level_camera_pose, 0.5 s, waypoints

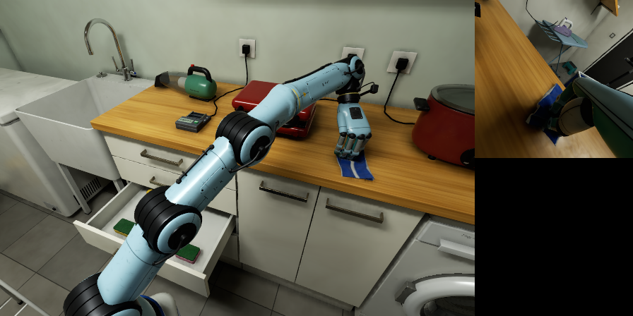R 365 497 648, 0 100 1, 9 1 -100, 0, tips 17 44 149, 25 62 150, 4 61 150, -15 57 145, -32 60 130. Camera 1000, -1 62 79, 100 2 0
R591624412500600501509501400000t500500500i500500500m500500500r500500500l500500500

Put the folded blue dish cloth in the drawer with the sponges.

R591620411500600500509500400000t502522493i499490496m501493497
